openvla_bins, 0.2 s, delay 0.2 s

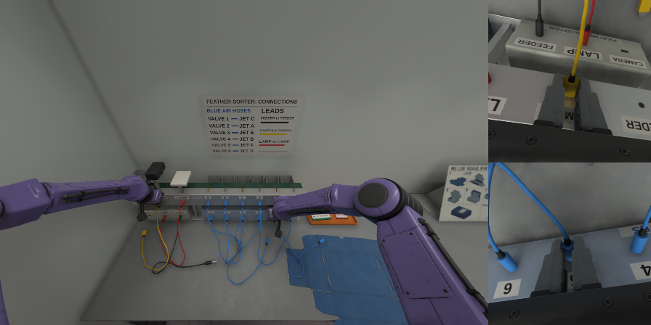R 153 283 816, -1 51 86, -100 1 -1, 13. L -388 189 749, 0 49 87, -100 0 0, 17. Base. Head 0 38. Camera 786, 0 -79 -62

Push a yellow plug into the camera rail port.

128 127 130 128 128 128 1 128 128 128 128 128 128 1 128 128 128 128 128
